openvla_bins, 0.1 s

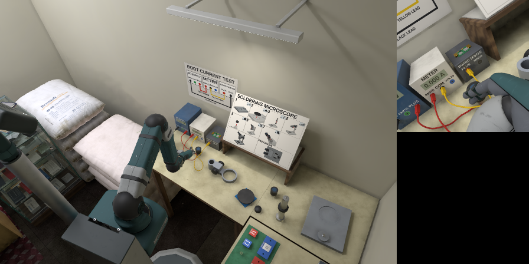R -99 108 1609, -34 -27 90, 94 -3 35, 96, tips 15 -12 123, 21 106 124, 4 107 125. Base. Camera 2156, -9 -69 -72

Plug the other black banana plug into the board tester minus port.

122 130 132 135 127 122 255 128 128 128 128 128 128 128 128 128 128 128 128
